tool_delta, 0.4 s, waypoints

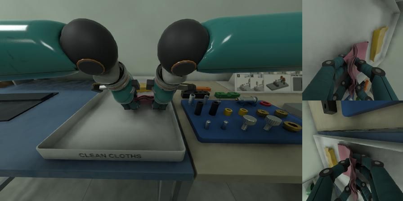R 23 176 326, -10 73 68, -1 68 -73, 0, tips 0 -10 147, 12 8 148, -12 7 148. L -60 175 326, 12 73 68, 1 -68 73, 0, tips 0 9 147, 12 -7 148, -12 -8 148. Base. Head 0 28. Camera 1063, 0 48 88, 100 0 0

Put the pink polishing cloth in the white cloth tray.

R500501500502500500500t500516493i500486494m500485493 L500499500500500500501t500483492i500514494m500514494 B500500500
